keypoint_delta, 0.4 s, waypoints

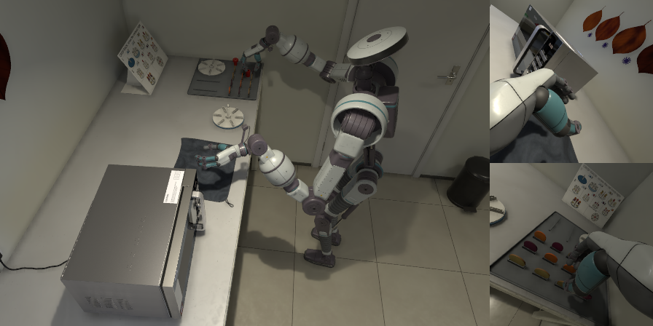R 61 1329 2039, 0 100 -1, -99 0 12, 36, tips 22 30 154, 34 86 155, 9 86 155. L -169 1247 1212, -90 26 36, 37 0 93, 56, tips 21 -20 153, 34 -96 154, 9 -96 154. Base. Camera 1439, 1 73 68, 100 -2 0

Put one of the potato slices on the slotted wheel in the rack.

R506537517506500501498500502t500500500i500500500m500500500 L500500500501501503498501495t500499500i500500500m500500500 B500500500
